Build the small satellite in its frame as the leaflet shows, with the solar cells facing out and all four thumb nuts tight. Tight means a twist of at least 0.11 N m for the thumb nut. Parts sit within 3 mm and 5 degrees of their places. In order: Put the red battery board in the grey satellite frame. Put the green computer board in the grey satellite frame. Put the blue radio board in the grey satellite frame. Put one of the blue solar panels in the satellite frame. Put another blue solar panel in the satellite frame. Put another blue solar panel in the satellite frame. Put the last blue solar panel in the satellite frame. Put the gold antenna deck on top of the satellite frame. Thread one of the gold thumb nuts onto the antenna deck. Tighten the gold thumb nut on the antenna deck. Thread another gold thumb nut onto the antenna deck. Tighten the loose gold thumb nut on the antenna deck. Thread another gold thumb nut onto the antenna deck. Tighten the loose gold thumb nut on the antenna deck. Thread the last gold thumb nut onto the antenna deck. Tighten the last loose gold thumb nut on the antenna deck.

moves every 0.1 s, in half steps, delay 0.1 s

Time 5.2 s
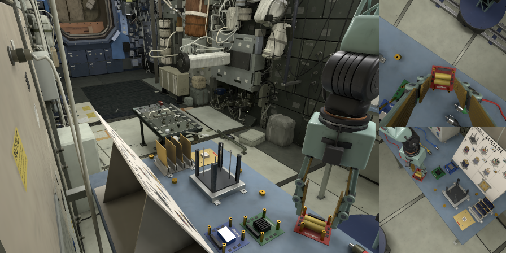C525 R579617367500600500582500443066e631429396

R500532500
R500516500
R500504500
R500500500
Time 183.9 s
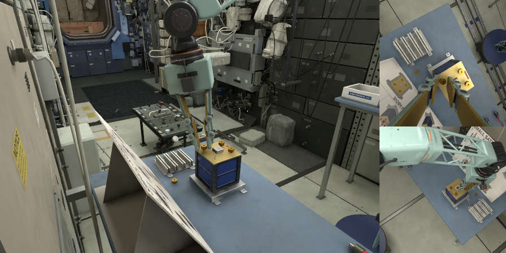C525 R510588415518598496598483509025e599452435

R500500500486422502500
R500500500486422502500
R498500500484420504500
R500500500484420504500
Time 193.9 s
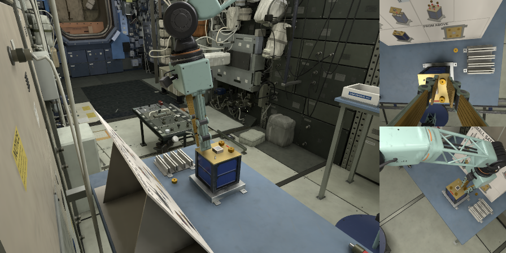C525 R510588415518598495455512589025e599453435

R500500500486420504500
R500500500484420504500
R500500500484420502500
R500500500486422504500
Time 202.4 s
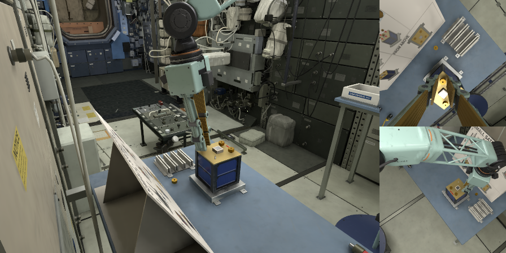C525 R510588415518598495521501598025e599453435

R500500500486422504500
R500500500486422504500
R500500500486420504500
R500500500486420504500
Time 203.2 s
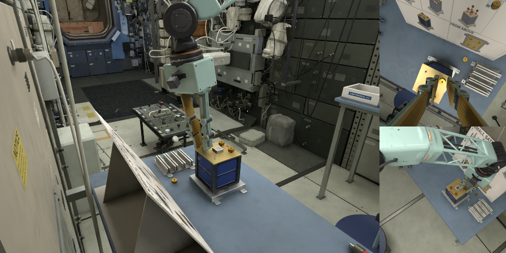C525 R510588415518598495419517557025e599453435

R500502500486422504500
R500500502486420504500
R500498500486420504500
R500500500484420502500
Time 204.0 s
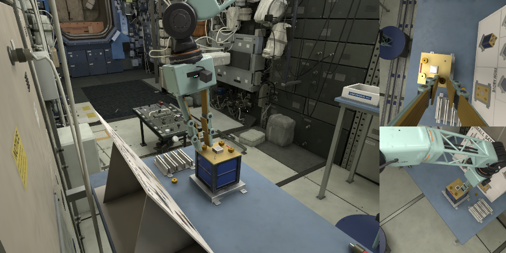C525 R510588415518598496421512440025e599453434

R500502500486426504500
R502500500492454503500
hold
hold
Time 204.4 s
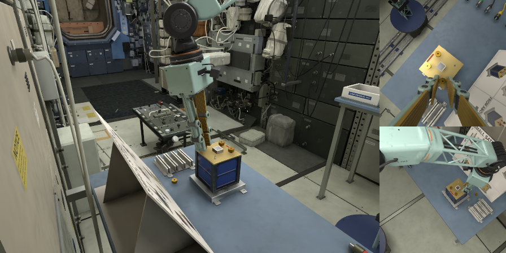C525 R510589415518598496454504411025e599453434

R498500500500502500488
hold
hold
hold
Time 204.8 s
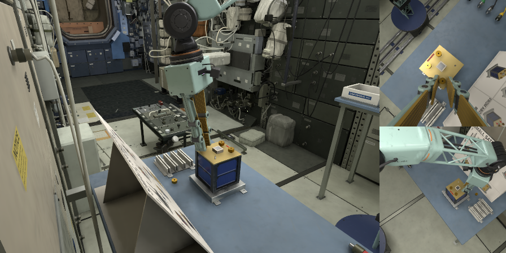C525 R510589415518598496453504412016e599453435

R500500500500506500500
R500500500506534497500
R500500500512564496496
R500500498516578496500
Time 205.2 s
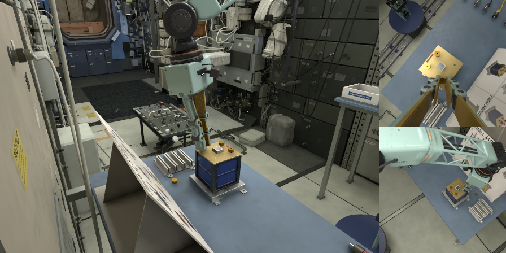C525 R510589415518598495433509427016e599453435

R500500498516580496500
R500500498514580496500
R500500498514580496500
R500500498514580496500
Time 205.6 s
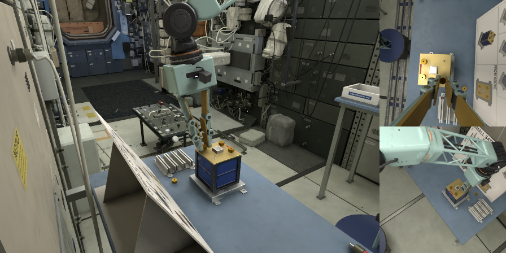C525 R510589416518598495405516472016e599453435

R500500498516580496500
R498500498516580496500
R498500498514580496500
R498502498514580496500
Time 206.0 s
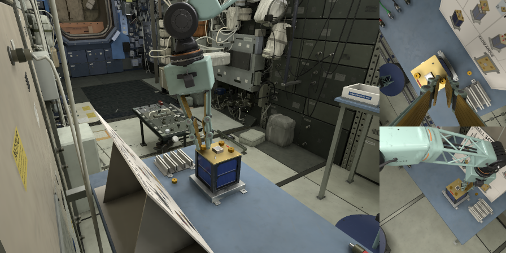C525 R510589415518598496408518534016e599453434

R498502498514580496500
R498502498514580496500
R498502498514580498500
R498502500514580498500
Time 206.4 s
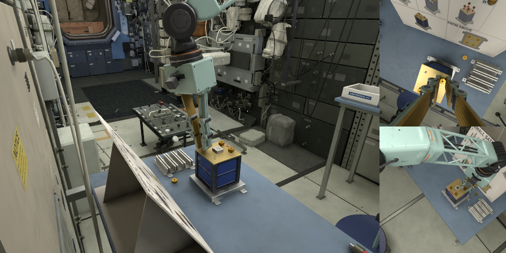C525 R510589415518598495445514582016e599453435

R498502500516580496500
R498500500516580496500
R498500500514580496500
R498500500514580498500
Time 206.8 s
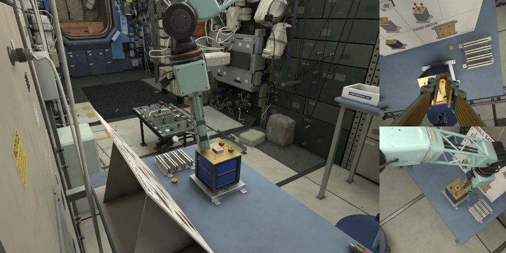C525 R510589415518598496511502599016e599453435

R498500500514580498500
R498500500516580496500
R498500500516580496500
R498500500516580496500
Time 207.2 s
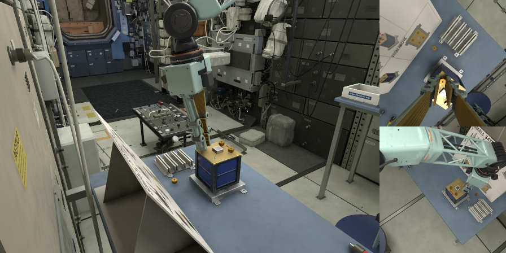C525 R510589415518598495561493579016e599453435

R500500500514578498500
R500500500514578498500
R500500500514580496500
R498500500515580494500
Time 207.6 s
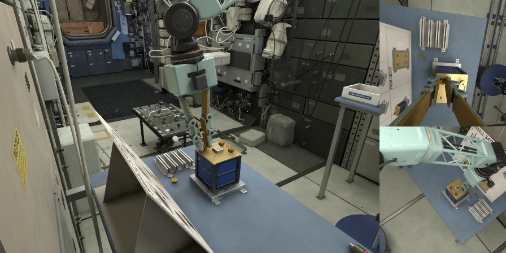C525 R510589415517598495596484521016e600452435

R498500500515580494500
R498500500516580496500
R498500500514580498500
R498502500514580498500
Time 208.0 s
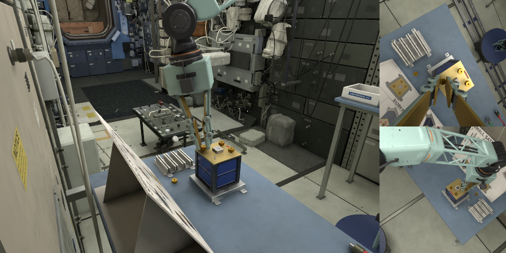C525 R510589415518598496593481467016e599453435

R498502500514580496500
R498502500516580496500
R498502500516578498500
R498502500514576498500
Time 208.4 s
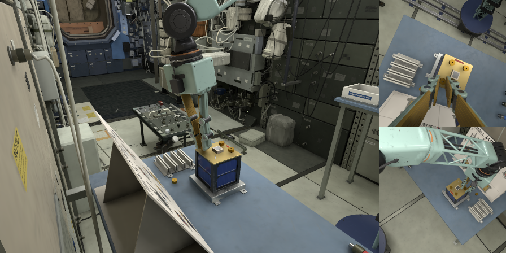C525 R510589415518598496550487414016e599453434

R498502500508552499500
R498500500504520499500
hold
hold
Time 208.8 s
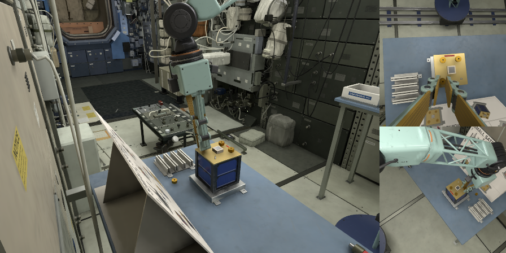C525 R510589415518598496528491404016e599453434

R498500500498500500510
R498500500498500500509
hold
hold
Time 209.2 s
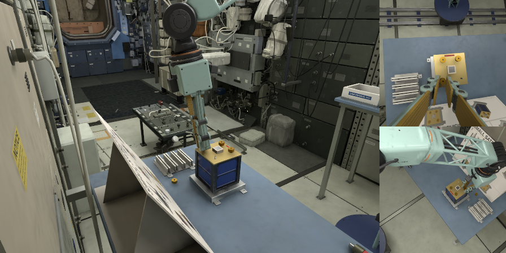C525 R509589415518598495527490404025e599453435

R502502500500496500500
R502500500496472502500
R500498500490442503500
R500498500486424504500
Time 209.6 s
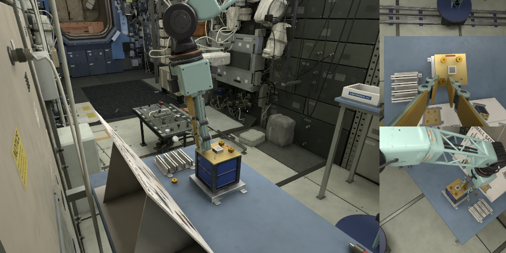C525 R510588415518598496548488413025e599453434

R498502500484422504500
R500500500484422504500
R500498502486422504500
R500500500486422504500
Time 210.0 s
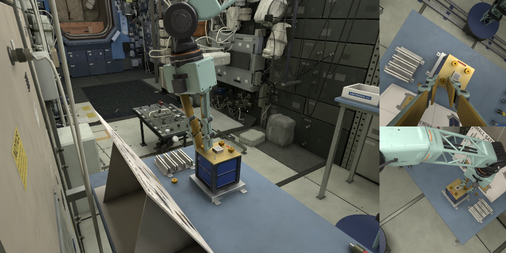C525 R510589415518598495585482451025e599453435

R500500500486422504500
R500500500486422502500
R500500500486422502500
R500502500486422504500
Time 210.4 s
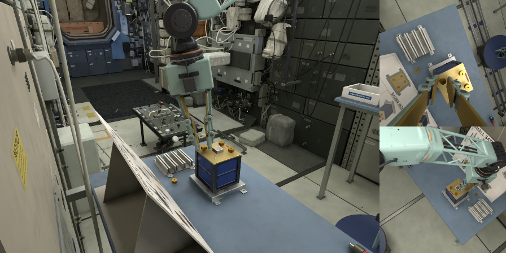C525 R510588415518598495598482510025e599453435

R500500500484422504500
R500498500484422504500
R500500500486422504500
R502500500486422504500
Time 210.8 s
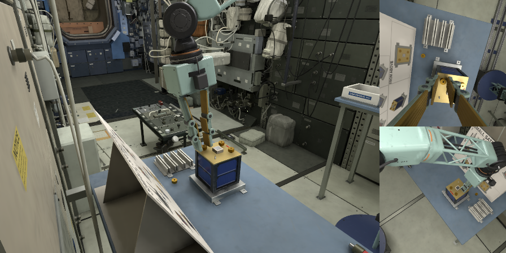C525 R510588415518598495570491571025e599453435

R500500500486422504500
R500500502486422504500
R500500500486424504500
R500500500486422504500
